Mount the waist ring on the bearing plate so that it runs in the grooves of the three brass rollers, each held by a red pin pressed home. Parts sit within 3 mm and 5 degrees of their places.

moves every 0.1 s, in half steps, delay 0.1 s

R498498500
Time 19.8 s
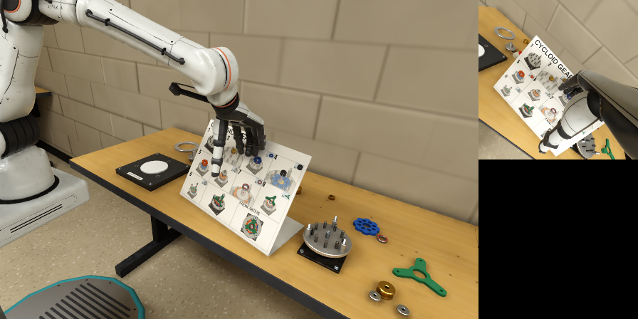C526 R501586420500600500545500590137t521485675i530648677m506649678r482650673l460647646e394493406

R492492493
R486482483
R480486474
R479506470
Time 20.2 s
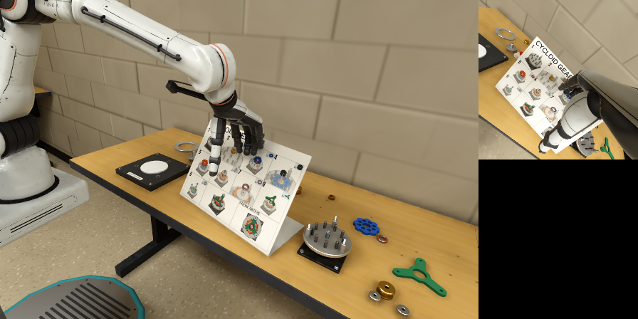C526 R499584418500600500545500590137t521485675i530648677m506649678r482650673l460647646e392493406

R485516477
R492508492
hold
hold
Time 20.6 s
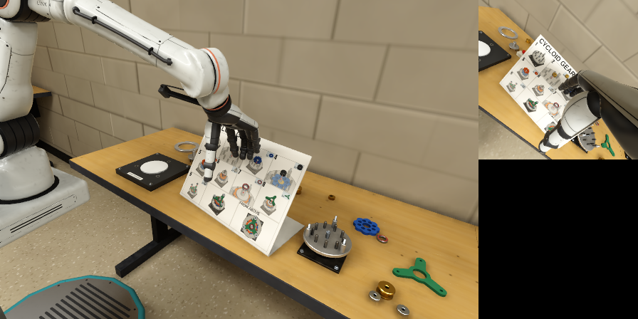C526 R497586414500600500545500589137t521484675i530648677m506649678r482650673l460647646e391492404

hold
hold
hold
R496498501
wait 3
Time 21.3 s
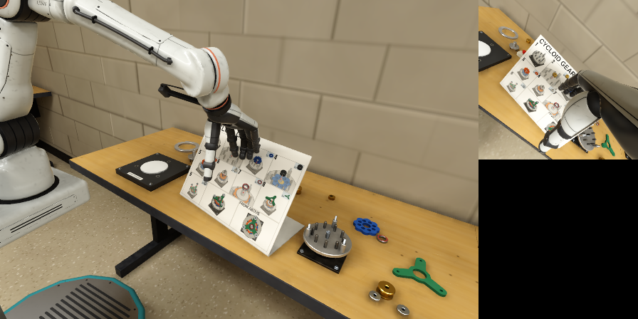C526 R497586414500600500545500590137t521484675i530648677m506649678r482650673l460647646e391492404

hold
Ri501500500m501500500r500485502l500497502
Ri503500500m502500500r501441491l502469509
Ri503500500m503500500r502417458l509424494
Rr503432425l510415454
Rr502471436l506448436
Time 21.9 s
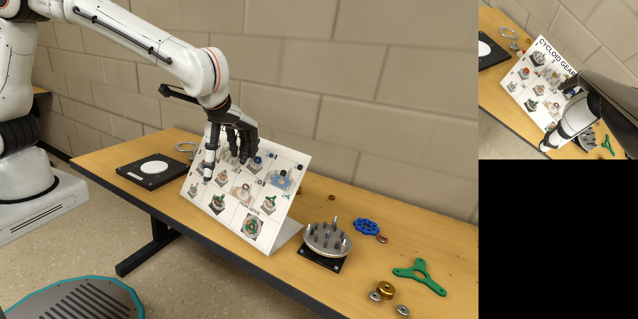C526 R497586414500600500545500589137t521485675i533648677m508649678r484571644l467585649e391492404

Rl501488453
Rr501500493l499502479
Rr501500497l500502494
R498484500r500500498l501500497
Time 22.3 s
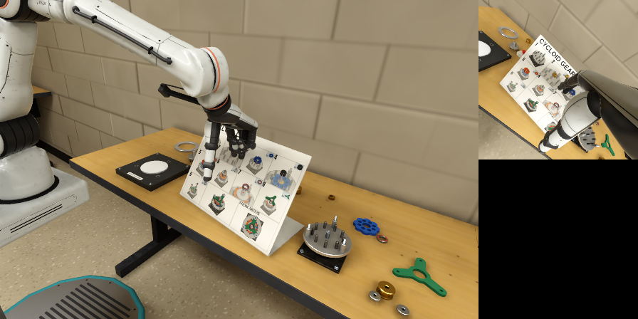C526 R497586414500600500545500589137t521484675i533648677m509649678r486557596l469555589e391492404

R498464500l501500498
R498464500
hold
Ri501500500
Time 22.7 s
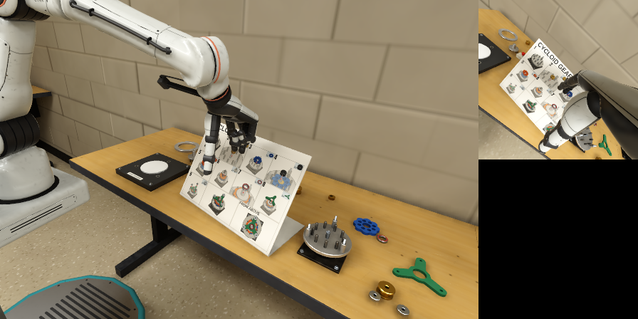C526 R497581414500600500545500590137t521484675i533648677m509649678r486557594l469555585e389491405

hold
hold
B500499500
B498492500
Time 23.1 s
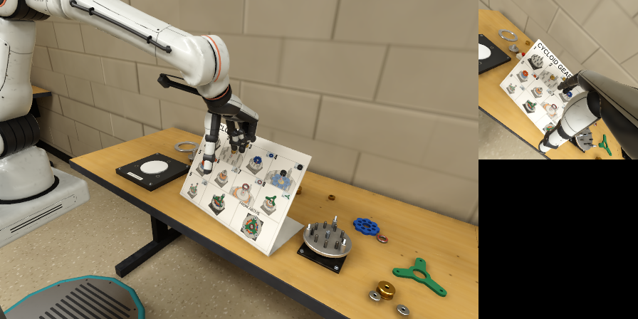C526 R497581414500600500545500590137t521484675i534648677m509649678r486557594l469555585e389491405

B495480500
B492467500
B490456500
B488447501
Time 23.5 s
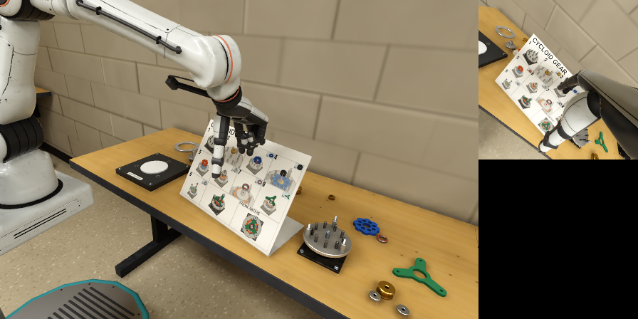C526 R507581406500600500545500589137t521484675i534648677m509649678r486557594l469555585e399491396

R500500500 B487441501
B486439500
B486440500
B487445501
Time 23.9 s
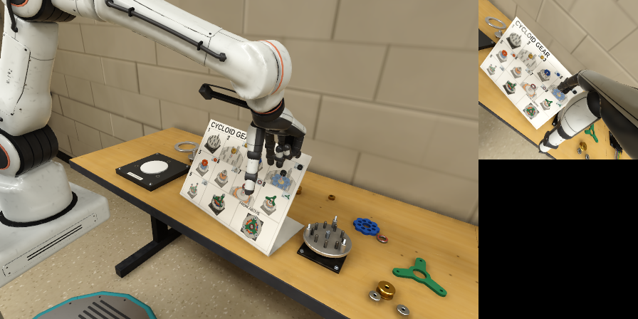C526 R528581389500600500544500590137t521484675i534648677m509649678r486557594l469555585e420491380

B489452501
B491461500
B494474500
B497487500
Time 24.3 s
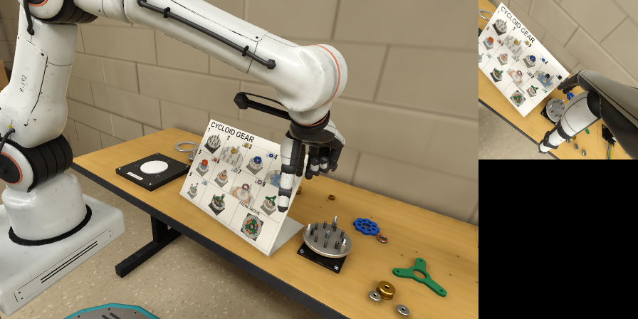C526 R541581378500600500544500590137t521484675i534648677m509649678r486557594l469555585e434491369

hold
hold
hold
hold
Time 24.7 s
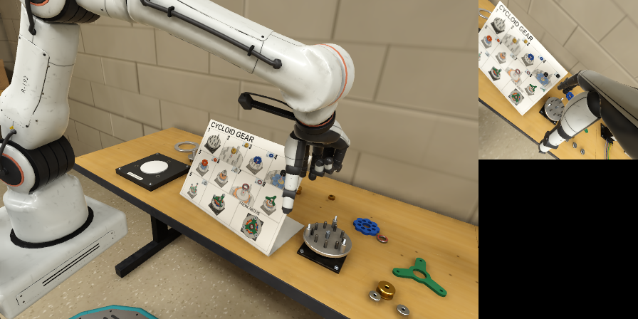C526 R542581378500600500544500590137t521484675i534648677m509649678r486557594l469555585e434491368

R512506497500508500500t500504501i500493501m500496500
R523514495500518500500t500509501i500488501m500491500
R535524492500526500500t500511501i500486500m500488500
R543530489500532498500t500513500i500489500m500488500
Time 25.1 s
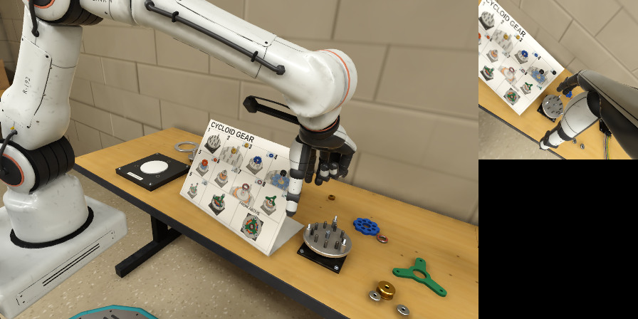C526 R545583377499600500552500585128t522491677i534638678m509642678r486557594l469555585e436492368

R546532488500534498500t500512500i500488500m500488500
R547532490500534498500t500512500i500487500m500488500
R549534489499536496500t500513500i500488500m500488500
R549534489499536496500t500512500i500488500m500488500
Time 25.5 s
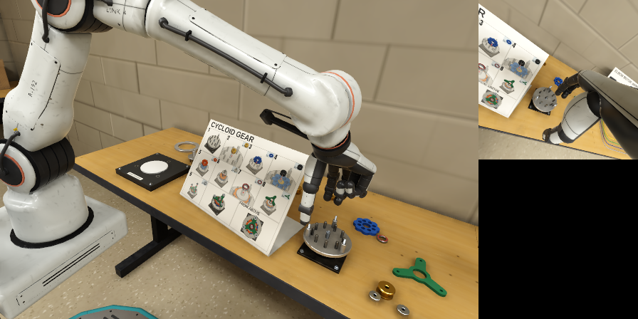C526 R557592374498600501575501567091t522509677i534619678m509624678r486557594l469555585e441495367

R547534490499534496500t500511500i500488500m500488500
R549532489497534497500t500510500i500495500m500488500
R548532487497536497500t500510500i500495500m500490500
R549532489497536497500t500502500m500495500
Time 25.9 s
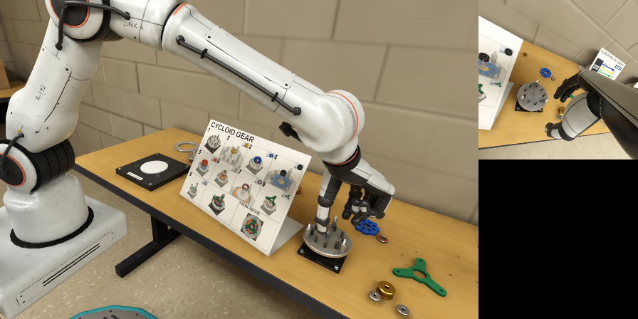C526 R568599371498600501589501545065t522523677i534609678m509609678r486557594l469555585e447499368

R549532489499536496500t500502500i500497500m500497500
R549534489499534496500
R548532487497534497500t500509499i499495499m500495499r500501498l501501497
R547532490497534497500t499500500i500499500m500499500r500500501l501500500
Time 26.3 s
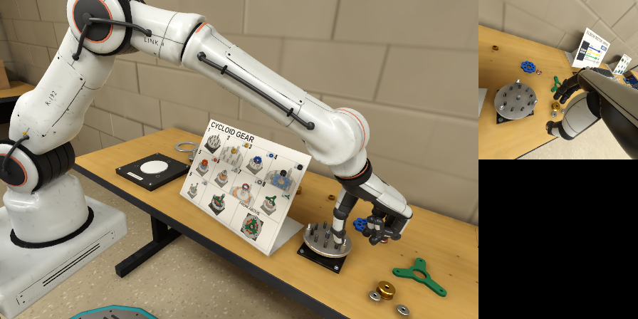C526 R579607367498600501598502520058t522526676i534605678m509605678r486557593l470556584e454504369

R549532491497534497500t500506499i500497499m500497499r500500499l501500499
R549532489497534497500t500498500i500502500m500502500r500500501l500500501
R549532489497536497500
R549532489497536497500t500497501r500500501
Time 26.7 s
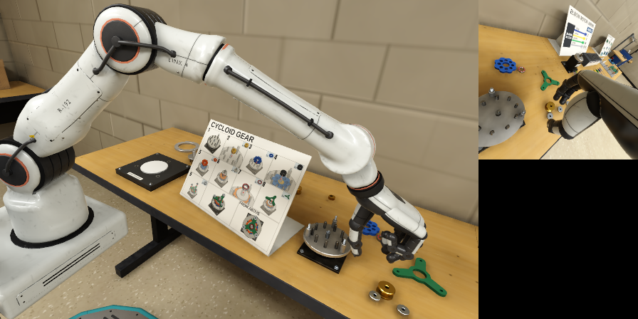C526 R590615365499600501600501493056t521528676i533605677m509605677r486557593l470556584e462511371

R547532490497534497500
R547532490497534497500
R539524491497528497500
R527518492498520498500
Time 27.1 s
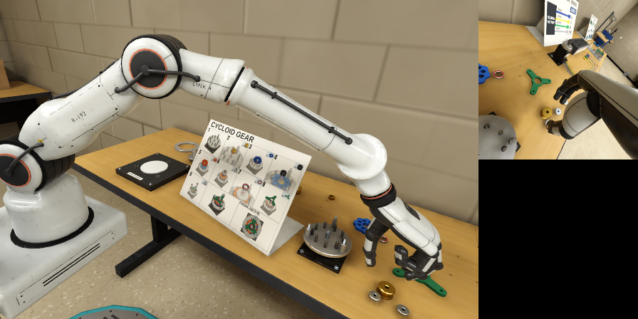C526 R599621362499600501596501472058t521526677i533606678m509606677r486557594l469556584e468519372

R513508495498510498500
hold
hold
hold
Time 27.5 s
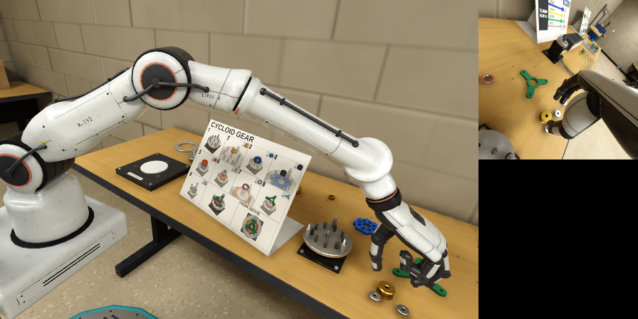C526 R602623361500600501594500465058t521527677i533605678m509606677r486557594l469556584e472524373

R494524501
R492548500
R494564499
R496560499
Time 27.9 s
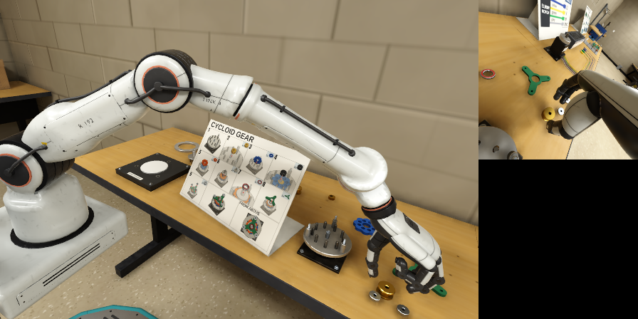C526 R601631361500600500594500466058t521527677i533606678m509606677r486557594l469556584e473527373

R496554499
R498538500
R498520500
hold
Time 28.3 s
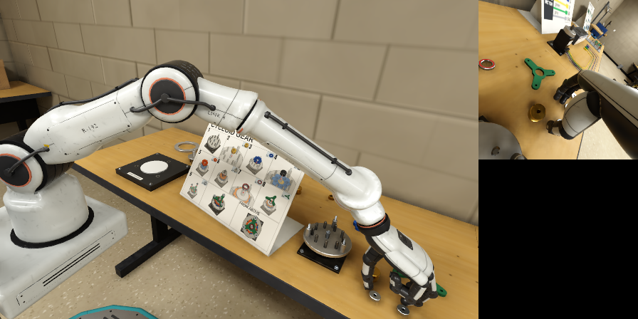C526 R601639362500600501594501466058t521526677i533606678m509606677r486557594l469556584e475530373

hold
R496490499t501501500i500501501
R496466501m500501501
R497440505498492498500
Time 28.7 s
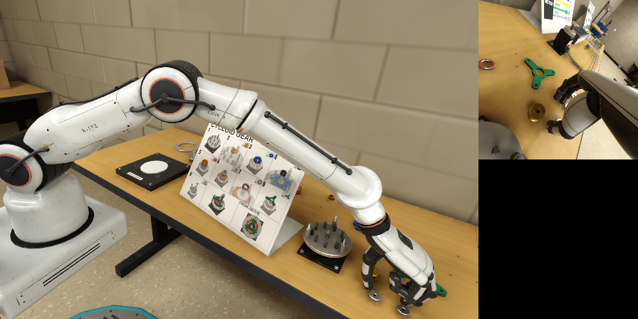C526 R601637361499600501594501465058t522527677i533607678m509606678r486557594l469556584e474529373

R496430509500482498500
R494440511500474500500
R493456514500468502500
R493468516500466502500
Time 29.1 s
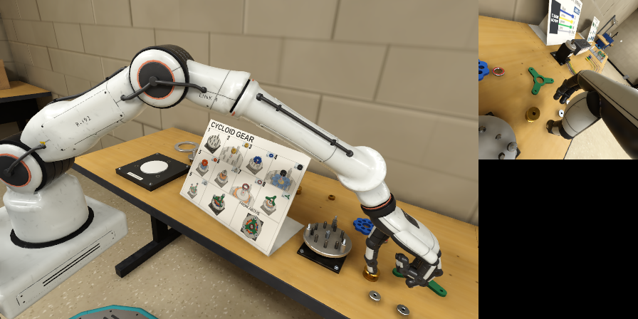C526 R600625364500600499598500480059t522527677i533607678m509607678r486557594l469556584e471523372

R495476513502468500500
R495482513502470500500
R494486511502472500500
R495492513502472500500
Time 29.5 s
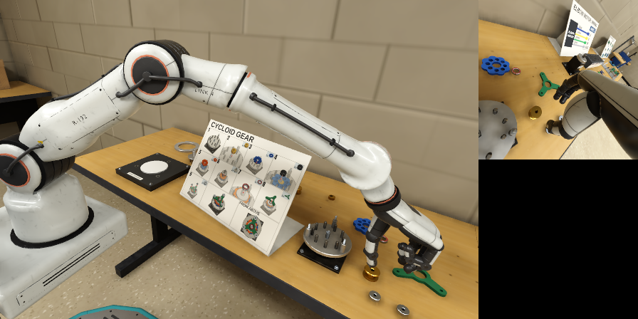C526 R599621367500600499600500506059t522527677i533607678m509607678r486557594l469556584e470521370

R495494513504470499500
R493498514502468502500
R493500514502468502500
R495500515502468500500
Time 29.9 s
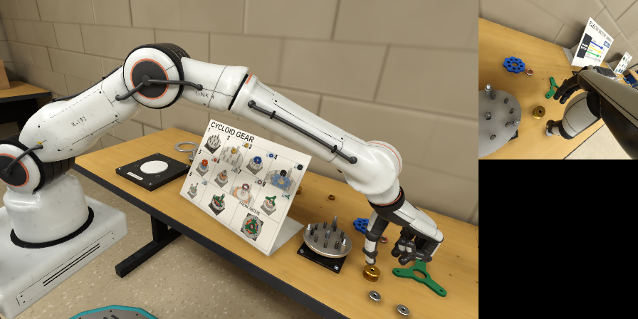C526 R598620370500600499596501526059t522527677i533607678m509607678r486557594l469556584e470522369

R495502515502470500500
R495504513504472499500
R494506511504476501500
R493508508502480502500
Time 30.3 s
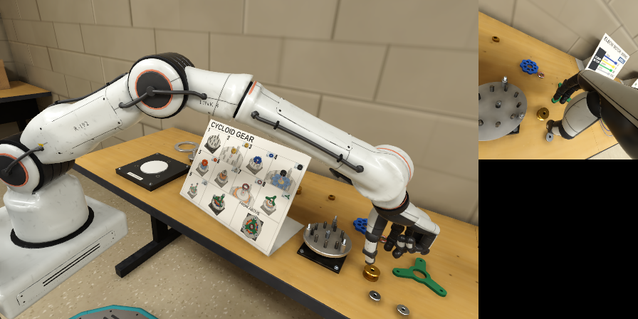C526 R598621373500600500587500549059t522527677i533607678m509607678r486557594l469556584e473527367

R495508507502484500500
R497504505502490500500
hold
hold
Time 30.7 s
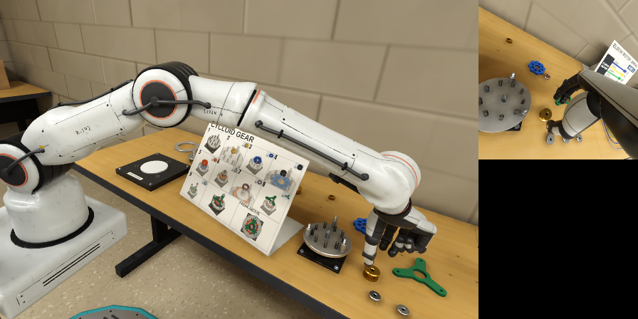C526 R597623374500600500583500556059t522527677i533607678m509607678r486557594l469556584e474530366

hold
R500524500
R502550500
R500566502
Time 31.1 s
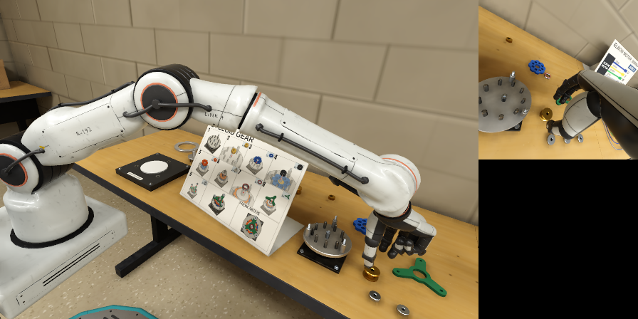C526 R598628374500600501583500556059t522527677i533607678m509607678r486557594l469556584e476533366

R500560502
R498550502
R498538498
R498520498
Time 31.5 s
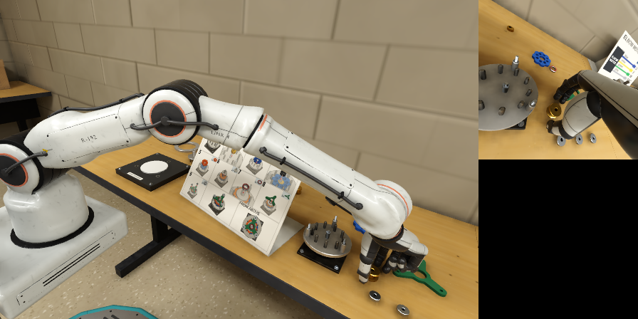C526 R598639375500600501583500556059t522526677i533606678m509606678r486557594l469556584e478538365

Rt499500500
R496512501498500500500t499500500
hold
R496512499i500500499
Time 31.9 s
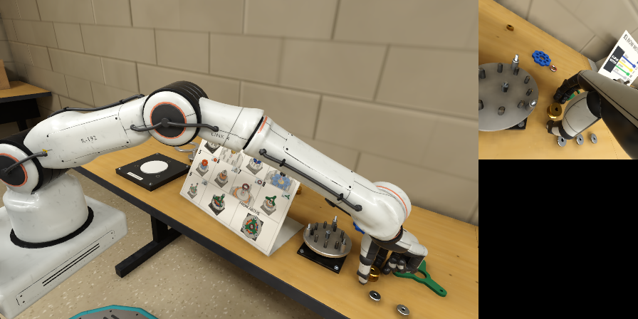C526 R598639375500600500583500556059t522526677i533606678m509606678r486557594l469556584e478538366

Rt499501500
R496504499i501500500
R494496499t498501500
R494494499m501500500
R496494499i499500500
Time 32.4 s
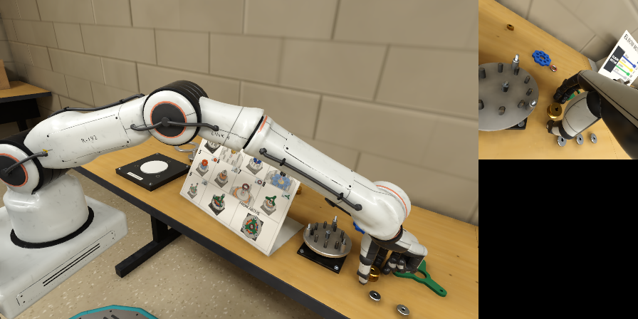C526 R598639375500600500583500556058t521527677i534606678m509607678r486557594l469556584e478538366

Rt501499500m500499500
hold
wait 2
Rt500505500i500495500m500495500
hold
